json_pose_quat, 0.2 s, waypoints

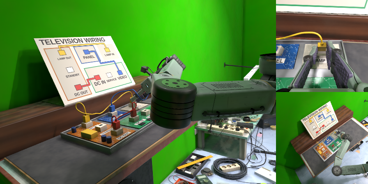R 777 -33 73, 81 -3 -59, -3 -100 1, 21. Base. Camera 222 701 308, 58 -78 -22, -81 -58 -8
{"arm": {"position": [0.777, -0.033, 0.073], "rotation": [0.010, 0.890, -0.010, 0.455], "gripper": 0.021}, "base": [0.000, 0.000, 0.000]}

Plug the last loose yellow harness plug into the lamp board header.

{"arm": {"position": [0.777, -0.033, 0.072], "rotation": [0.010, 0.893, -0.010, 0.449], "gripper": 0.038}}
